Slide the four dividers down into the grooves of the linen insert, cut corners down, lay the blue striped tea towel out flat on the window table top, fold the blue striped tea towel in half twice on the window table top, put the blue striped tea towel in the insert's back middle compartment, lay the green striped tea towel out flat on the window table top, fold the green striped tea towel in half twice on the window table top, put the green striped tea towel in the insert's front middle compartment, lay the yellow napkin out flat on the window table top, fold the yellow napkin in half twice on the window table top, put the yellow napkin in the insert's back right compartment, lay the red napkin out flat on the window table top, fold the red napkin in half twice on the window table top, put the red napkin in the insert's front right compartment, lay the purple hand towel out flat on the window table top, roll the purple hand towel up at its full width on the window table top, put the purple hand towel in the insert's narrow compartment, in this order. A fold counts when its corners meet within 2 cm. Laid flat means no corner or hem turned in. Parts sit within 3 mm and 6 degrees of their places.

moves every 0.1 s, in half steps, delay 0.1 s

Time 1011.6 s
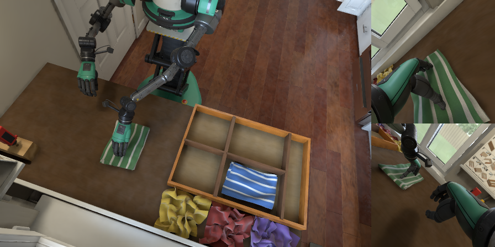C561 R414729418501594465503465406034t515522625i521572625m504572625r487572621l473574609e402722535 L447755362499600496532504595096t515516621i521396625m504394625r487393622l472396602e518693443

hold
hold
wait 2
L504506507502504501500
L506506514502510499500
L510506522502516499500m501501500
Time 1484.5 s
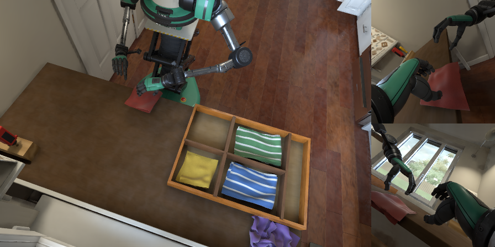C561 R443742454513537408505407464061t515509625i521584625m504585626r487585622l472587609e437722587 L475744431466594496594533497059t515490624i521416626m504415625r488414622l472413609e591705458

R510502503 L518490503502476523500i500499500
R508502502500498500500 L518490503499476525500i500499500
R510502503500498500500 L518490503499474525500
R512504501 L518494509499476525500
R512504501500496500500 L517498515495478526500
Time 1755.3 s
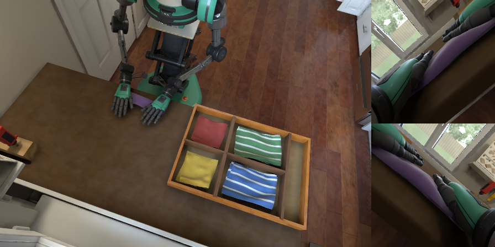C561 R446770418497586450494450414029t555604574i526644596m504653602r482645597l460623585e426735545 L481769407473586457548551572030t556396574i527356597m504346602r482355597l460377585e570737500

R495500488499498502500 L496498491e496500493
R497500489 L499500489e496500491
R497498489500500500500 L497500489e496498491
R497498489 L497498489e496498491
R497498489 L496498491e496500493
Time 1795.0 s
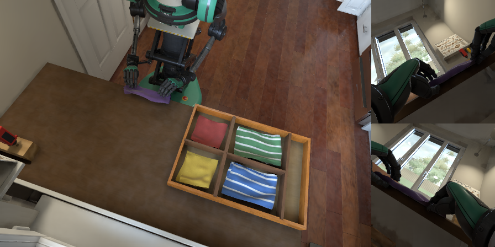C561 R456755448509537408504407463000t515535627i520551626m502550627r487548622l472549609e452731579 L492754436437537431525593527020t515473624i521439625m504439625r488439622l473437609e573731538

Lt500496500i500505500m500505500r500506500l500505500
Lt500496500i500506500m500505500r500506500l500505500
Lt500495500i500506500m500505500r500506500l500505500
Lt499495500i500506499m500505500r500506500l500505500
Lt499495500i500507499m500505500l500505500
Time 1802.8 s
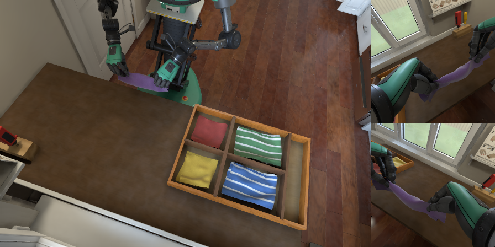C561 R452716435532592478484482403000t515535627i522550626m503550627r487548622l472549609e416705547 L488715424461592502545517588000t516466626i521451625m503451626r487453621l473451609e582706492

B499510498
B499514498
B499517498
B498520497
B498523497
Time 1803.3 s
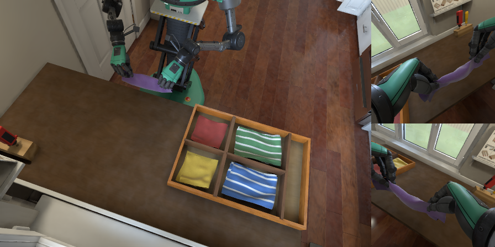C561 R458716434532592477483482403000t515535627i522551626m503550627r487548622l472549609e424705545 L495715422461592502546517587000t516466626i521451625m503451626r487453621l473451609e589706490

B498526496
L502498501 B497529496
B497532496
B497536495
B497539494
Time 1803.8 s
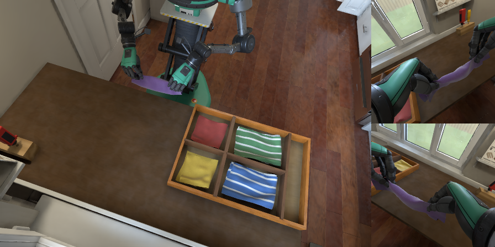C561 R470716432532592477482482403000t515535627i522551626m503550627r487548622l472549609e435705544 L506715419461592502547517587000t516466626i521451625m503451626r487453621l473451609e600706486

B496541494
B496543495
B496546494
B496549493
B496551493
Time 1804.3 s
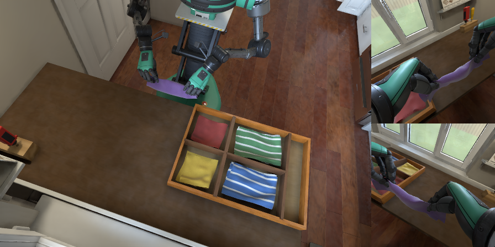C561 R490716427531592476480482404000t515535627i522551626m503550627r487548622l472549609e456705540 L525715414461592503549517586000t516466626i521451625m503451626r487453621l473451609e620706479

B496553493
B496555492
B495557492
B495558492
B495559492
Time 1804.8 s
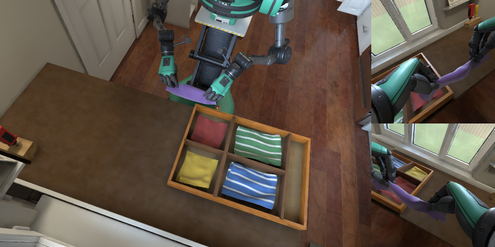C561 R514716420531592475477482404000t515535627i522551626m503550627r487548622l472549609e483705534 L550715407462592504551517584000t516466626i521451625m503451626r487453621l473451609e645706469

B495561491
B495563491
B495564491
B495564492
B494565491
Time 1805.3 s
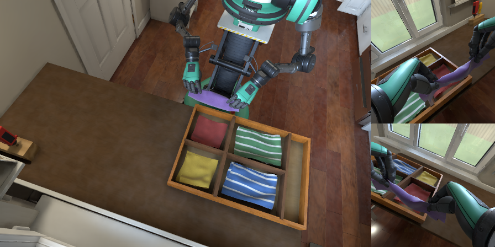C561 R542716412530592474474482405000t515535627i522551626m503550627r487548622l472549609e514705527 L577715397462592505554517583000t516466626i521451625m503451626r487453621l473451609e674706457

B494565491
B495566491
B495566491
B495566491
B494566491
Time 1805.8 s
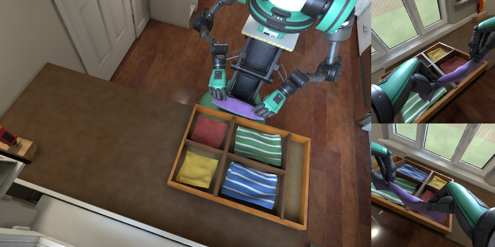C561 R571716403529592473471482406001t515535627i522551626m503550627r487548622l472549609e547705519 L605715387462592507556517581000t516466626i521451625m503451626r487453621l473451609e704706443

B495566491
B495565491
B495564491
B494563491
B495562491
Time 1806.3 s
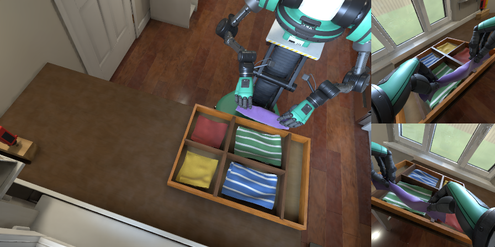C561 R599716393528592473468482407001t515535627i522551626m503550627r487548622l472549609e579705509 L633715375462592508559517579000t516466626i521451625m503451626r487453621l473451609e733706429

B495561492
B495559492
B495558492
B496556492
B496555492
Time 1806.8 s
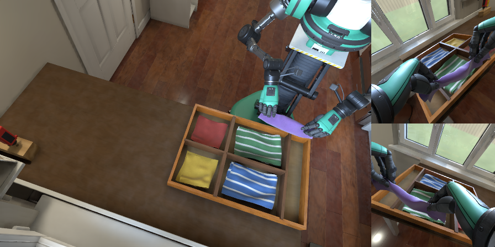C561 R624715383527592472465482408001t515535627i522551626m503550627r487548622l472549609e608705499 L658715364462592509561517577000t516466626i521451625m503451626r487453621l473451609e760706414

B496552493
B495550493
B496548493
B496546494
B496543494
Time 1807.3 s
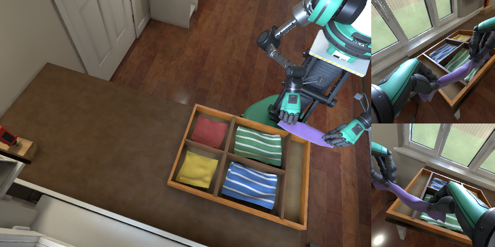C561 R648715372526592471463482409001t515535627i522551626m503550627r487548622l472549609e638705489 L681715353462592510563518575000t516466626i521451625m503451626r487453621l473451609e787706399

B496540495
B497537495
B497534495
B497532495
B498529496
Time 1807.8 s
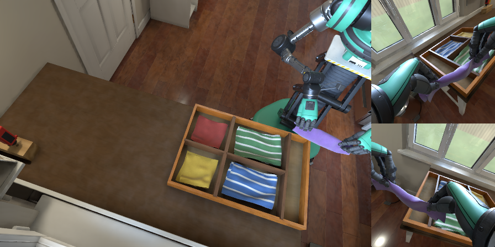C561 R662716366526592471461482410001t515535627i522551626m503550627r487548622l472549609e652705483 L694715346463592511565517574000t516466626i521451625m503451626r487453621l473451609e800706391

B498526497
B498522497
B498519497
B499516498
B499513498
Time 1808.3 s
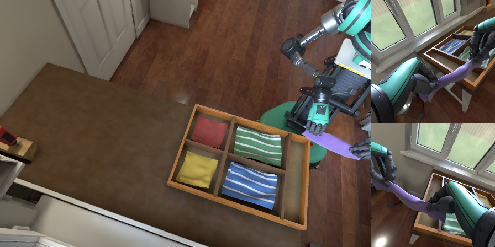C561 R672715361526592470460482410001t515535627i522551626m503550627r487548622l472549609e664705478 L704715341463592511565517574000t516466626i521451625m503451626r487453621l473451609e811706384

B499509499
B499505499
B500503499
B501505494
B503512486
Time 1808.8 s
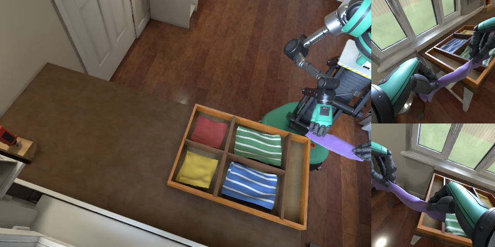C561 R674715360525592470459482411001t515535627i522551626m503550627r487548622l472549609e669705477 L706715340463592511566517573000t516466626i521451625m503451626r487453621l473451609e814706381

B506521474
B508530464
B511538453
B513545444
B515551436
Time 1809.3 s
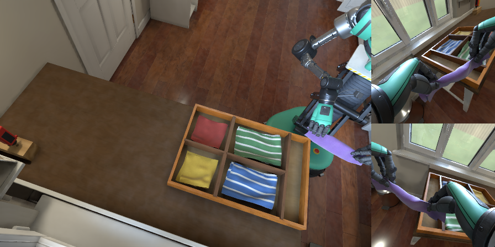C561 R674715360522592467449482416001t515535627i522551626m503550627r487548622l472549609e679705476 L703715335465592516574518565000t516466626i521451625m503451626r487453621l473451609e815706367

B517557429
B519562423
B521565419
B521566417
B521567416
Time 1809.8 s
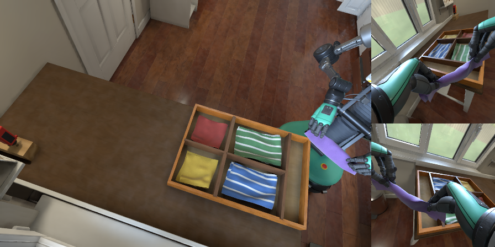C561 R672715358512592462428482433001t515535627i522551626m503550627r487548622l472549609e707705469 L694715327470592525589518543000t516466626i521451625m503451626r487453621l473451609e811706329

B521567417
B521565419
B519562423
B518558428
B516553435
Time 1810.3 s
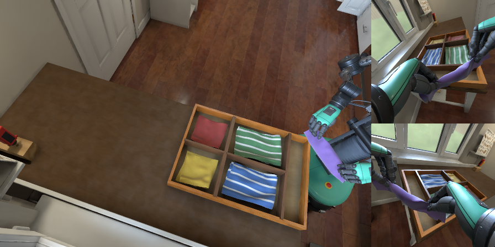C561 R669715357501592461412482456001t515535627i522551626m503550627r487548622l472549609e736705454 L682715321478592532597517515000t516466626i521451625m503452626r487453621l473451609e794706289

B514546442
B511539451
B508531461
B506523472
B503514483
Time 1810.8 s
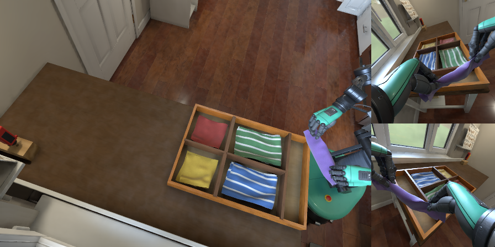C561 R668716357494592461406482472001t515535627i522551626m503550627r487548622l472549609e751705439 L673715319485592536598517498000t516466625i521451625m503452626r487453621l473451609e776706266

hold
hold
hold
hold
hold
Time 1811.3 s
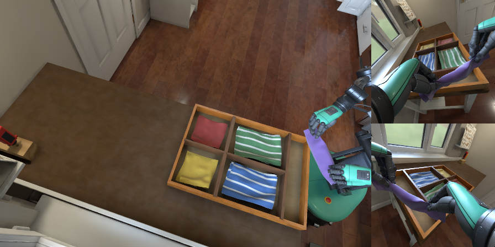C561 R668715358493592461405482474001t515535627i522551626m503550627r487548622l472549609e754705436 L672715320485592536598517496000t516466625i521451625m503452626r487453621l473451609e773706263

hold
hold
hold
R499500498500502500500 L495500496500502500500
R496500493500506500500 L490500493500506500500
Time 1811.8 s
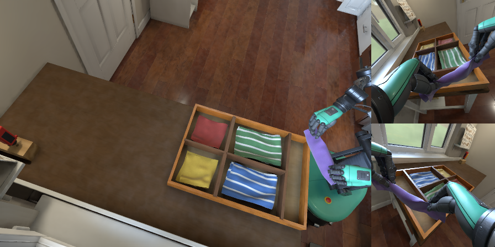C561 R668716357493592461405482475001t515535627i522551626m503550627r487548622l472549609e754705436 L672715320485592536598517495000t516466625i521451625m503452626r487453621l473451609e773706263

R493502488500508500500 L483500487500508500500
R492502485500512500500 L477502485500512500500
R490504483500514500500 L471502484500514500500
R491506481500514500500 L468506481500514500500
R489510480500516500500 L467508478502514501500
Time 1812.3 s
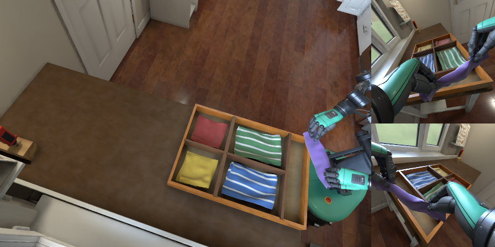C561 R665716354490592462403482483001t515535627i522551626m503550627r487548622l472549609e753707431 L667716316489592537598517486000t516466625i521451625m503452626r487453621l473451609e769704261

R489510480500516500500 L466510480502516501500
R491512481500516500500 L466512480500516500500t501482494i499508497m501505497
R490514483500514500500 L468514481499516502500t500483495i499507497
R491516481500514500500 L468516481500514500500t501481494i499508497m501506497
R491518481499514502500 L468516482500514500500t501479493i499509496
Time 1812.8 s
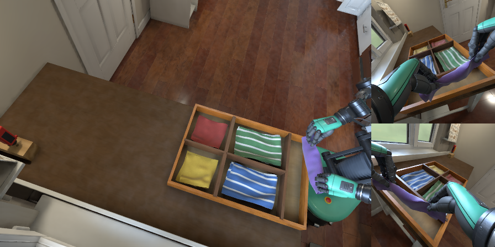C561 R662720349484592464402482498001t515535627i522551626m503550627r487548622l472549609e753710421 L658720311495592539594517471000t516466626i521451625m504452626r487453621l473451609e760700258

R491518479499516502500 L467516484502514501500t501476492i499510496m501507497
R491520479502514501500 L469518485499514502500t501475491i498512495m501508496
R491520479502514501500e491500481 L471520485499514502500t502473489i498514494
R493522481500514500500e483496495 L473520486500514500500m500509495
R492520485500512500500e484496499 L477518487500512500500
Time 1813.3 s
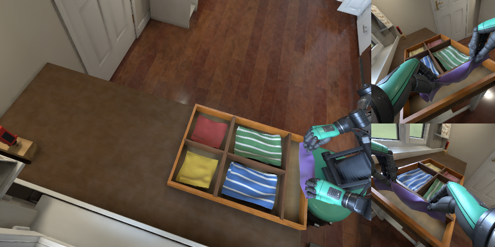C561 R660725344480592466402482509001t515535627i522551626m503550627r487548622l472549609e753711415 L650724307499592539590518460000t517464626i524451625m505451627r487453621l473451609e754697260

R491514487500510500500e485496496 L480516490500508500500i495512495
R494510490e488496499 L485512494500506500500
R498508493500504500500e489496503 L491508495500504500500t500481493i494508496m501507496
R499504498e493498504 Lt500486496i495506498m501505498
Re498498501 Lm501505497
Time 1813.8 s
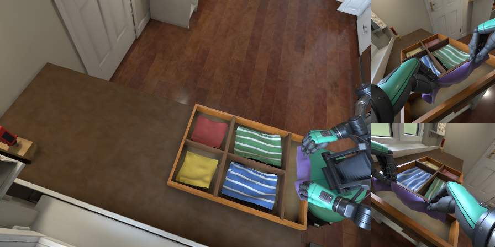C561 R658728341478592468403482516001t515535627i522551626m503550627r487548622l472549609e749710415 L646727305502592539587517455000t516463625i522450626m503451626r487453621l473451609e748695262

hold
hold
hold
L500500500
hold
hold
hold
R502498501
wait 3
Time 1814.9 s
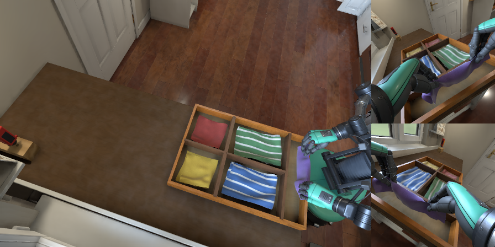C561 R658728341478592468403482516001t515535627i522551626m503550627r487548622l472549609e749710415 L646727305502592539587518455000t515463625i521449626m504451626r487453621l473451609e748695262

R498500499 L499500502
R496502501 L498504501
R496506501 L494506500
R494508500 L491508502
R494508500 L493508502
R494506500 L493508502
